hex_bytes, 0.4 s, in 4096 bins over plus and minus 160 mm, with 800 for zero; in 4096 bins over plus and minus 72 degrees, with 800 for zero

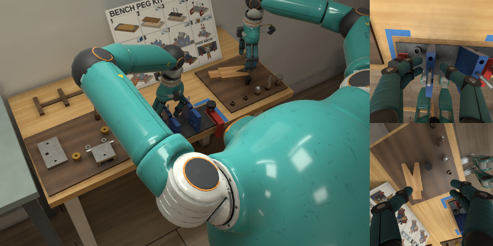R 238 793 997, 1 100 0, 17 0 -98, 76, tips 0 -47 146, 12 46 147, -12 46 147. L -26 858 776, -3 100 -3, 85 4 52, 34, tips 0 26 146, 12 -25 147, -12 -25 147. Base. Camera 934, 2 75 66, 100 -3 0

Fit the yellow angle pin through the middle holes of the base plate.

8008008008008008006478008008008008008008008008008047E45A6800800800B9F800800800800800800800800800800800800
